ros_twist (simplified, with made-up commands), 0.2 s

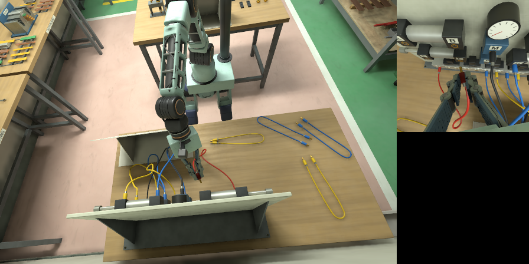R 635 -76 279, 49 14 -86, 33 -94 4, 13. Base. Camera 819 -11 967, -46 -6 -89, 8 99 -11

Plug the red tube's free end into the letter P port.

twist: {linear: {x: 0.020, y: -0.184, z: -0.126}, angular: {x: 0.05, y: -0.01, z: -0.70}}
gripper: {position: 0.000}
cmd_vel: {linear: {x: 0.000, y: 0.000}, angular: {z: 0.00}}
